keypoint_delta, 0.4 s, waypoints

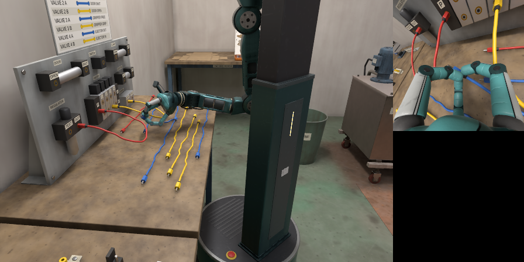R -223 402 1018, -82 39 -41, 11 82 56, 4, tips 0 0 129, 13 7 138, -15 8 137. Base. Camera 1290, -1 42 91, 100 2 0

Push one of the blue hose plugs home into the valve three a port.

R483510494562536448559527445t500499502i489493491m512493491 B500500500
